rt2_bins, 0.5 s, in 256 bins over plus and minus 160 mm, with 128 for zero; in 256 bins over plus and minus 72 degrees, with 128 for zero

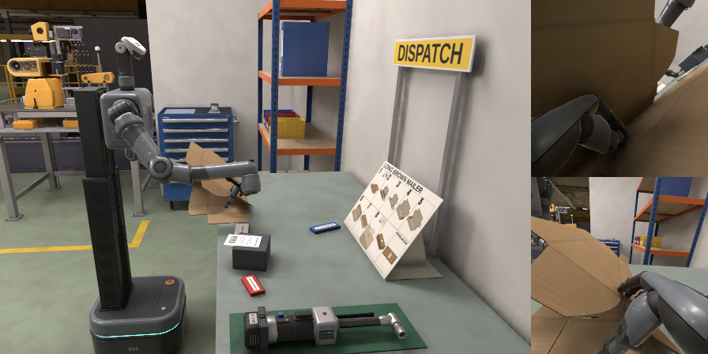R 506 -235 902, -50 36 -79, 30 93 23, 96, tips 17 -13 122, 29 102 125, 6 104 125, -18 107 121. L 468 -8 861, 62 -42 -66, -54 37 -75, 0, tips 15 -51 120, 24 -54 126, 6 -55 127, -13 -49 121. Base. Camera 496 -1814 1522, 10 94 -31, 100 -10 1

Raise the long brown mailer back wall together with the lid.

0 132 139 156 150 172 85 3 128 128 128 128 129 128 128 135 127 128 128 128 128 128 128 128 128 128 255 128 126 127 128 127 128 128 127 128 128 127 127 128 128 128
